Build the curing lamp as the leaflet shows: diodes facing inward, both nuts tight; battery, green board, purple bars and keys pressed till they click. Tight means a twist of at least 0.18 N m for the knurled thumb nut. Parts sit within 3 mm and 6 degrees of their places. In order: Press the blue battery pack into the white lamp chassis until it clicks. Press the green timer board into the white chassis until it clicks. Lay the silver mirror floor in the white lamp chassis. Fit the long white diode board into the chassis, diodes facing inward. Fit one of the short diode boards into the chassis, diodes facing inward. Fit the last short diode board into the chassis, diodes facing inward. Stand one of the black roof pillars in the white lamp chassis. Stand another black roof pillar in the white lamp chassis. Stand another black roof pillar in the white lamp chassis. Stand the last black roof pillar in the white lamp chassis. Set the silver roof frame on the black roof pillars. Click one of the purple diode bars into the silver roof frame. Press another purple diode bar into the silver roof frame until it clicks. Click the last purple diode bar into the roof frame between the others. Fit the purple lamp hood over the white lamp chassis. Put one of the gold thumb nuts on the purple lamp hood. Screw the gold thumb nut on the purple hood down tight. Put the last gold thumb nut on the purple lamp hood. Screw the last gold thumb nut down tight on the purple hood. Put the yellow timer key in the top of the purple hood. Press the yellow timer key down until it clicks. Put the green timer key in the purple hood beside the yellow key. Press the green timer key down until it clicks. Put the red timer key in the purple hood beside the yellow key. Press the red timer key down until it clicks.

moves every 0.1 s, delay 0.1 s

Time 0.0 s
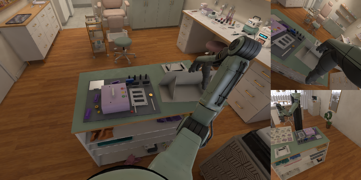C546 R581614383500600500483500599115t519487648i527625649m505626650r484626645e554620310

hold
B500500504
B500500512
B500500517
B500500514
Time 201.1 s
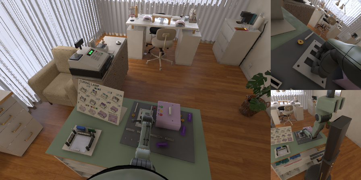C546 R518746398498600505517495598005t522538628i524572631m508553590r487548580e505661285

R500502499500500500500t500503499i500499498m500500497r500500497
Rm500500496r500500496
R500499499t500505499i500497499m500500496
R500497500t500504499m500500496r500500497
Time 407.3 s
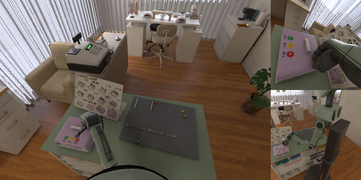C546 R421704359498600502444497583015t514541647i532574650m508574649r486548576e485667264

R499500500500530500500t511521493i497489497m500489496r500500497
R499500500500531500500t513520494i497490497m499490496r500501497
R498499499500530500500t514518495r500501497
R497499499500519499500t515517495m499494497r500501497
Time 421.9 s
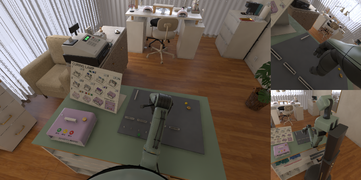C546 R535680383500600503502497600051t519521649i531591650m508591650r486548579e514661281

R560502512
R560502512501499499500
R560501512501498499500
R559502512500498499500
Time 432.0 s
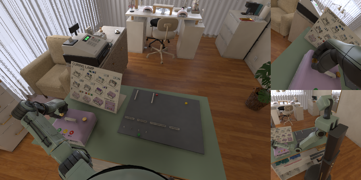C546 R382677367501600503541497591017t518538648i531574650m508575649r486552567e438638287

R499502500500529500500
R499501500499526500500m500494498
R499501500499523500500i499495498
R499501500499519500500
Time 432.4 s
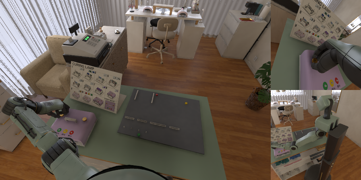C546 R381677367502600502575497566017t519538648i531574650m508575649r486552567e429624293

R500501500500511500500
Rt502512497m500493497
Rt502514496i499494498m500492497
R499501500499500500500
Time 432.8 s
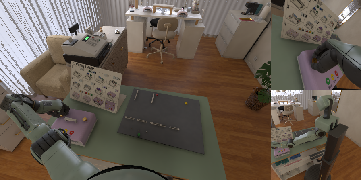C546 R382677367502600503584497555017t519538648i531574649m508575649r486552567e426619295

Ri499493498
hold
Rt501511497i499495499m500494498
R500501500500499500500t500504499i500498499m500498499
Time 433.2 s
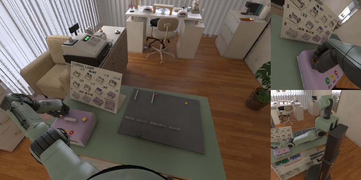C546 R381677367502600502584497554017t519538648i531574649m508575649r486552567e426618295

R500501500500496500500t500499500i500501500m500501500
R499501500500491500500
R500501500500485500500t500499500i500501500m500501500
R500500499500478500500t500499500i500501500m500501500
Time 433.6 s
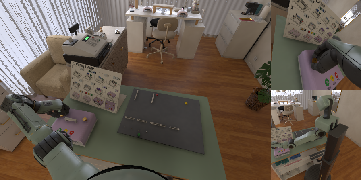C546 R381677367502600502576497565020t519537648i531576649m508576650r486552567e429625293

R501500499500474500500t500498500
R501500500501472500500t500499500i499501500m500501500
R501500500501468500500
R501500499500464500500
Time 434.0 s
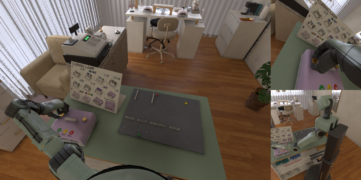C546 R382677367502600503541497591023t519536648i530577649m508578650r486552567e440640286

R502500500500462500500i500499500
R502500500500462501500
R501500500500463501500
R501500501500463501500
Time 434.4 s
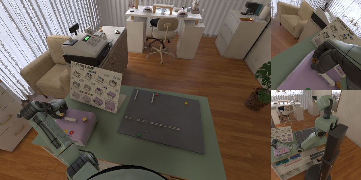C546 R382677367500600503485497599023t519536648i530577650m508578650r486552567e452650283

R501500501500464501500
R502500501500465501500
R502500501499465501500
R501500501499465501500
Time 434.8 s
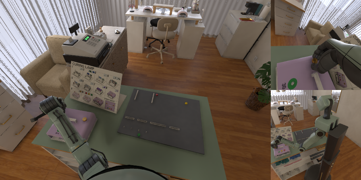C546 R382677367499600503435497576023t519536648i530577650m508578650r486552567e460652286

R501500501499465501500
R501500501499465501500
R501499502499465501500
R501500502499464500500
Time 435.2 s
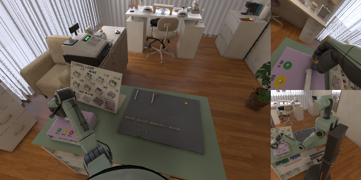C546 R382677367497600502405497532023t519536648i530577650m508578650r486552567e461648295

R501500501499463500500r500499502
R500499501499463500500i500501500
R500499501499467500500r500499502
R500499501499471500500
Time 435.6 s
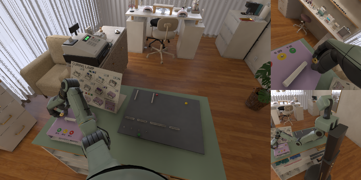C546 R382677368497600500402497478023t519536648i530577650m508578650r486551569e458636307

R500499501499473500500
R500499501499476500500
R500499501499479500500
R500499500500484500500i500499500
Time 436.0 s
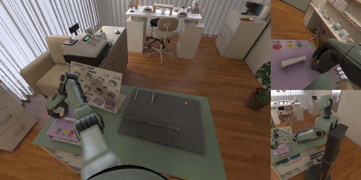C546 R382677368497600498417497444023t519536648i530578650m508578650r486551569e452620318

R500499500500492500500
Rt500499500r500500501
Ri500501500m500501500r500498505
Rt500498500r500499506
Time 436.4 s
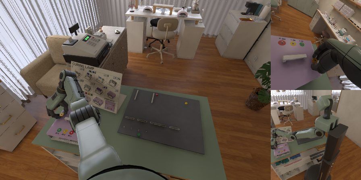C546 R382677368497600498422497438024t519535648i530577650m508578650r486550572e450615320

Rt500501500i500498500m500498500r500498509
R500500500500502500500t501501500i501500500m500499500
R500500500500505500500t502512497i499495498m500494498r500499502
R501500500500510500500t503525492i498488496m499488495r500500497
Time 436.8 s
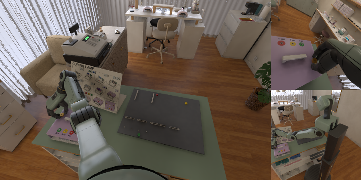C546 R382677368497600498419497441021t520537648i531576649m508576649r486548579e451617319

R501500500500516500500t504532488i498484495m499485494
R500500499500522500500t503527490i498486496m499488495r500500496
R500499498500525500500t503527490i498485495m500488495r500500497
R500500498500526500500t503528489i497485495r500500497
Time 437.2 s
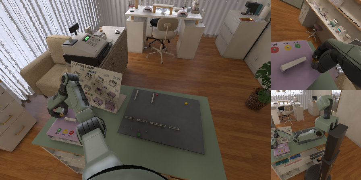C546 R383677368497600499405497468016t519540647i531575649m508574648r486549574e456632311

R500500499500530500500t504525491i498486496m500489496r500501497
R500500499500534500500t504522492i498489496m499491496r500501497
R500500498501536500500t503519494i498490497m499492497r500501497
R499500498501536500500t503516495i498492497m500494497r500501497
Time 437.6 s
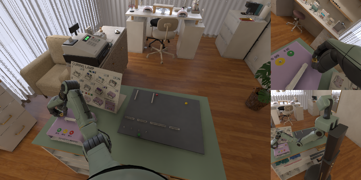C546 R383677368497600500402497518016t519540647i531575649m507574649r486550570e461645298

R499500499500537500500t503514496i498492498m500495498
R499500499500536500500t503513496i499493498r500501498
R499500499501535500500t503512496m500495498r500502499
R499500499501535499500
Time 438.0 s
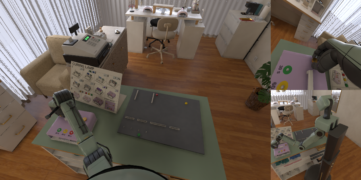C546 R383677367497600501426497567017t519539648i531575649m507574649r486551568e461652288

R498500499501535499500t503513496
R498501499501535499500t502515496i498492498m500494498
R498500499500535499500t503516495i498492497
R498500500500536499500t503517495i498490497m500493497
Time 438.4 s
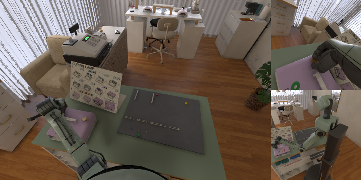C546 R382677367498600503471497596017t519539648i531575650m508574649r486552568e455651283

R498500500500537499500
R498500500500538498500t503516495
R498500500500537498500
R498500500500536499500
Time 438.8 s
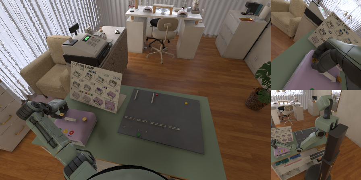C546 R382677367500600503527497596016t519539648i531575649m508574649r486552568e444644285

R498500501500535499500i499492498m500494498
R498500501500531499500
R498500501499527499500
R499500501499524499500t504515496
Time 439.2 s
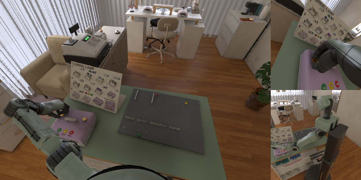C546 R382677367501600503569497573016t518539648i531574650m508575649r486552568e432630291

R499500501499515499500t504514496
R499500501499506499500t504513497i498493498m500494498
hold
Rt504512497m500495498
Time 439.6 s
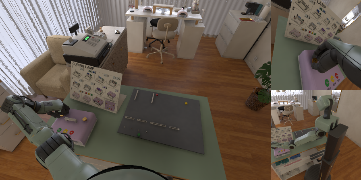C546 R381677367502600503579497562017t518539648i530575650m508575649r486552568e428623293

Rt503510497i499495498m500496498
R500500500499498500500t501504499i500498499m500498499
R500500500500495500500t500499500i501500500m500501500
R500500500500489499500i500501500
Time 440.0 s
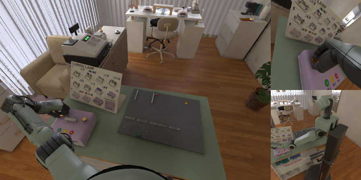C546 R382677367502600503577497564019t518538648i531575649m508575649r486552568e430625292

R500500500499481499500m500501500
R500501499499475500500t500499500i500501500m500501500
R501501499500471500500t500498500i500502500m500502500
R501501499500468500500
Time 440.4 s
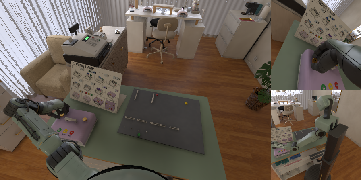C546 R382677367502600502549497587022t518536648i531577650m508577649r486552568e438637287

R501501500500465500500
R502501500500462500500
R502500500500462501500r500498504
R502500500500463501500t501499500r500499506
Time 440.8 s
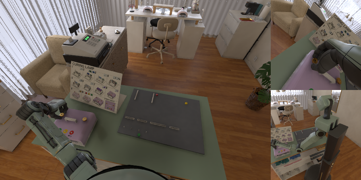C546 R382677367500600503495497600024t518535648i531578650m508578649r486552568e450648283

R501500500500464501500i500501500m500501500r500499506
R501501501500464501500r500499506
R501501501500465501500r500498505
R501500501499465501500t500499500r500498505
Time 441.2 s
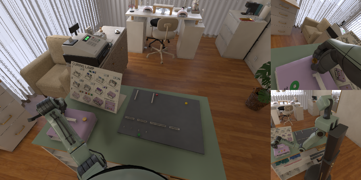C546 R382677367499600503444496583026t519534648i531579650m508579649r486550576e459652285

R501500501499465500500
R501501501499464500500
R500501501499464501500
R500500501499464501500
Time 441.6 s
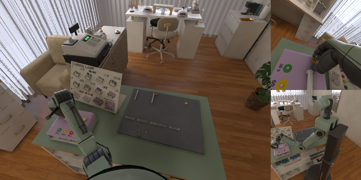C546 R382677367498600503409497541027t519533648i531579650m508579649r486548579e462649293

R500500501498463500500
R501500502498462500500
R500500502499464500500
R500499501499469500500
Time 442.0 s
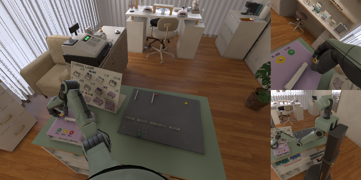C546 R382678368497600501401497486027t519533648i531579650m508579649r486548579e458638305

R500499500498473500500
R500499500499475500500
R500499501500478500500
R500499501500480500500
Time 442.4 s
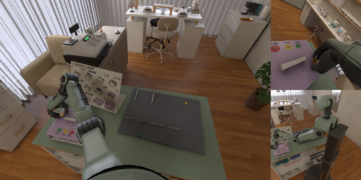C546 R382677368497600499414497450027t519533648i531579650m508579649r486548579e453624316

R500499500499485500500
R500499500499493500500
hold
hold
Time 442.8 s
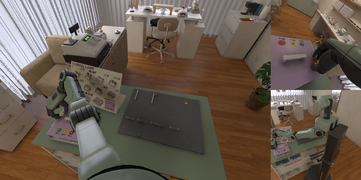C546 R382677368497600498422496438027t519533648i531579650m508579649r486548579e450615320

hold
hold
R500500500500501500500t500502500i500498500m500498500
R500500499501503500500t500504500i500496500m500496500
R501500499501509500500
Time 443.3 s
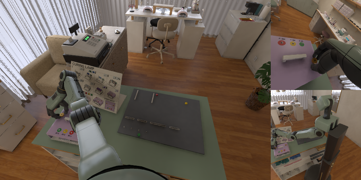C546 R382677368497600498421497439025t519534648i531578650m508578649r486548579e451617319

R501500499500515500500t500500501i500499500m501500500
R501500500499520500500t501506498i499497499m500498499r500500499
R501501500500523500500t503518494i499492497m500493496r500500497
R501501499500524500500t503525491i498488496m499489495r500500496
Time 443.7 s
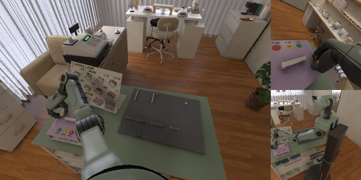C546 R383677368497600499408497461020t519538648i531576650m508576649r486548579e456631311

R500500499500528500500i498488496m499489496
R499500499500533500500t503524492i498486496m499488496r500500497
R499500499501536500500r500500497
R500500499501536500500i498487496r500500497
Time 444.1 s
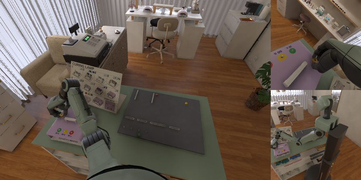C546 R383677368497600500400497506016t519540647i531575649m507574649r486549575e461644300

R500500499500536500500t503521493i498489497m500491497r500501497
R499500499500536500500t503517495i498492498m500492497r500501497
R499500499500535500500t503514496i498493498m500493498r500501497
R499501499500534500500t503512497i498494498m500494498r500501497
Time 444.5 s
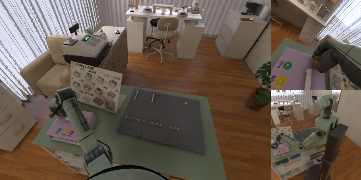C546 R383677367497600501419497558016t518539648i531575650m508574649r486549571e461651289

R499501500501535499500t503510497i499495498m500495498
R499501499501535499500t502509497m500496498r500501498
R499501499500535499500t501508498m500497499r500502499
R499501500500536499500t501509498
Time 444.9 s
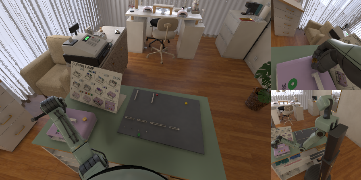C546 R382677367498600503459496591017t519539648i531575649m508574649r486551568e456652283

R499501500500537499500t502512497i499493498m500495498
R499500500500537499500t502514496
R499501500499538499500i499493498m500494498
R498501500499537499500
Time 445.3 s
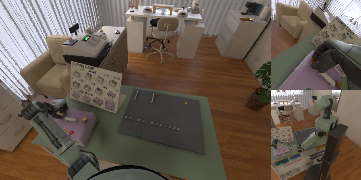C546 R382677367499600503515497599017t518538648i531574649m508574649r486552568e445645284

R499500500500536498500
R499500500500533498500
R499501500499529499500
R499500500499526500500t503512497i499494499
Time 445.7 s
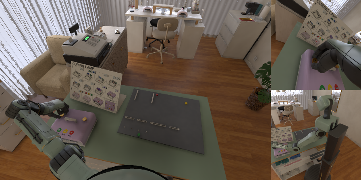C546 R382677367502600504562496578017t518539648i531574649m508575649r486552568e433631290

R500500500499516500500
Rt504511497
R500500500499501499500t504510497i499495498m500495498
Rt504509498i499496498
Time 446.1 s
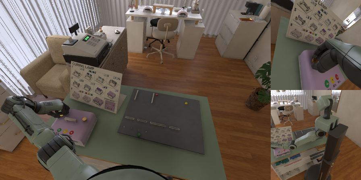C546 R382677367502600503576497565017t518538648i531574650m508574649r486552568e429625292

Rt503505499i499498499m500498499
Rt502504499
R500500500499498500500t501502500i500499500m500499500
R500500500500496500500t499500500i500499500m500499500
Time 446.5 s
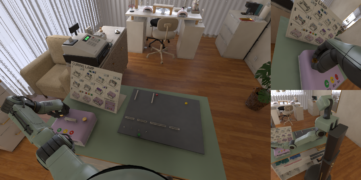C546 R382677367503600502576496565018t519538648i531575650m508575649r486552568e429625293

R500501499500489500500i501500500m500501500
R500501499500481500500t500500499i500501500
R500501500500474500500t500499500m500502500
R501501500500470500500t500498500i499502500m500502500
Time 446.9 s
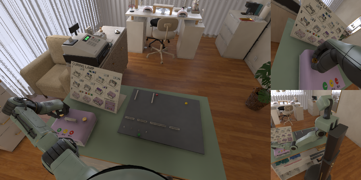C546 R382677367502600503561497580021t518537648i531576650m508576650r486552568e436635288

R501500499500467500500t500498500
R502500500500464501500i500501500
R502500500500463501500
R502500500500463500500r500499502
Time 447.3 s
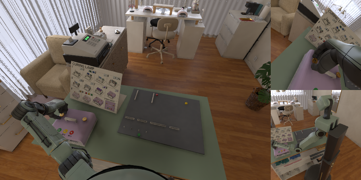C546 R382677367501600503512497599024t518535648i531578650m508578650r486552568e448647283

R501501500500463500500t501499500i500501500m500501500r500497507
R501501500500463501500r500497508
R501500501500464501500r500498508
R501500501499465501500r500499505
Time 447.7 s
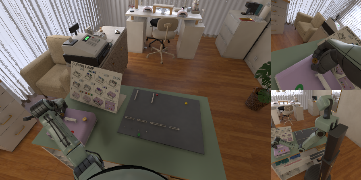C546 R382678367500600503457497590026t519534648i531578650m508579650r486549575e458652284

R501501501499466501500r500500504
R501501501499466501500r500500502
R501500501499465501500
R501500502499464501500t500500501
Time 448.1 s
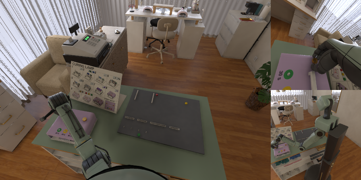C546 R382677367498600503417497556026t519534648i531578650m508579650r486549579e461650291

R501500502499464500500
R500500501498463500500
R500500501498463500500
R501500501499466500500
